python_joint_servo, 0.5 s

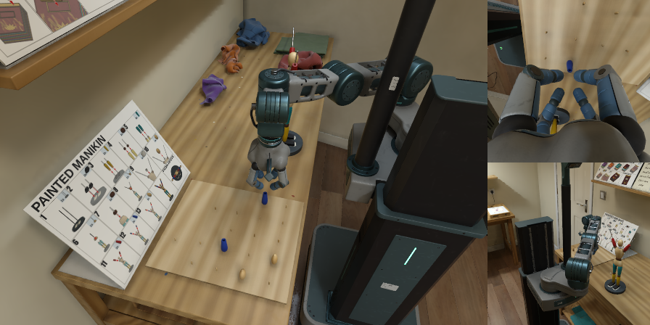R joints -29 -104 75 15 -57 97 134, -164 417 114, 11 2 -99, 54 84 8, 33, tips 0 -26 157, 26 0 157, 0 26 158, -26 0 158. Torso joints 591. Base. Camera -779 314 758, 70 20 -68, 27 -96 0
arm.servo_j([-0.505, -1.821, 1.301, 0.269, -0.999, 1.687, 2.334])
arm.gripper.move(0.033)
arm.move_thumb(0.000, -0.026, 0.157)
arm.move_index(0.026, 0.000, 0.157)
arm.move_middle(0.000, 0.026, 0.158)
arm.move_ring(-0.026, 0.000, 0.158)
torso.move(0.591)
base.move(0.000, 0.000, 0.000)

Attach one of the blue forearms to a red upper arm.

arm.servo_j([-0.521, -1.804, 1.525, 0.041, -1.022, 1.690, 2.355])
arm.move_middle(0.000, 0.026, 0.157)
arm.move_ring(-0.026, 0.000, 0.157)
